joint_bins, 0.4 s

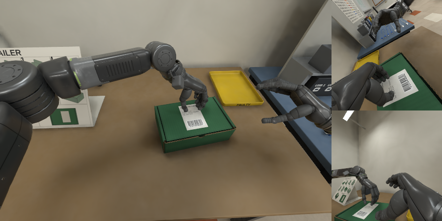R joints 114 90 -120 109 23 38 100, 467 -284 971, 20 90 -38, 75 11 65, 83, tips 15 -2 124, 21 96 126, 4 95 126, -13 97 122, -28 97 106. L joints 105 13 -93 77 109 -53 -15, 531 -97 888, -8 -4 -100, -26 97 -2, 35, tips 15 -22 124, 21 -72 125, 4 -72 125, -12 -73 122, -28 -75 110. Torso joints 181. Base. Head 0 37. Camera 162 -2 1262, 69 0 -73, 0 -100 0

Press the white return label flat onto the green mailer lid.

128 128 128 128 127 128 129 219 128 128 128 128 128 128 128 128 128 128 128 128 128 128 128 125 129 120 135 124 138 132 97 128 128 128 128 128 128 128 128 128 128 128 128 128 128 128 127 128 128 128 128 128
